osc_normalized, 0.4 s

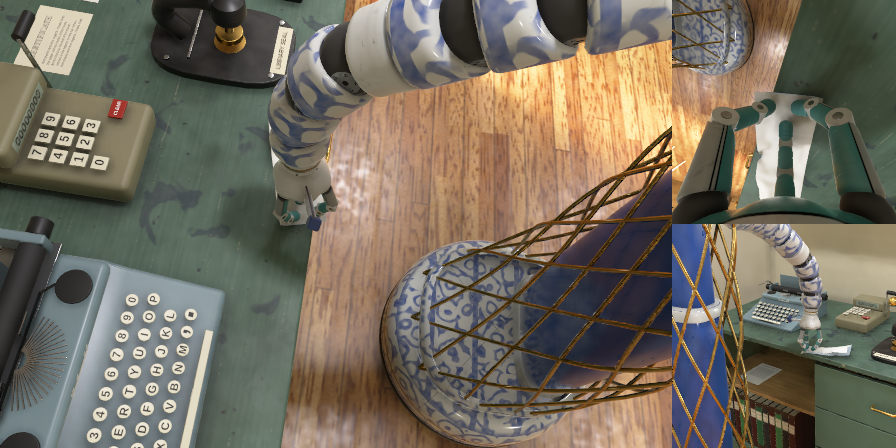R 572 25 796, -10 2 -99, 98 -19 -10, 21, tips 0 -20 147, 15 9 146, -15 11 146. Camera 575 457 1664, -6 -43 -90, -99 -11 12

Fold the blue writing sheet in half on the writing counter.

[0.000, 0.000, 0.000, 0.000, 0.000, 0.000, 0.64, 0.000, 0.000, 0.000, 0.000, 0.000, 0.000, -0.027, -0.009, 0.004]
